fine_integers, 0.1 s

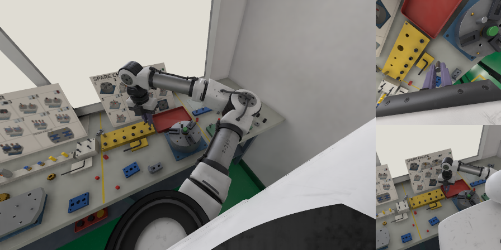R 679 -43 1026, 0 0 -100, -62 -78 0, 12. Base. Head -26 49. Camera 241 -34 1448, 60 -29 -75, -44 -90 0
67920,-4316,102561,29646,-10394,72,1245,0,0,0,-4504,8485

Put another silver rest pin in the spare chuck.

65222,-7922,102611,29017,-12081,9,0,8,5,0,-4501,8485
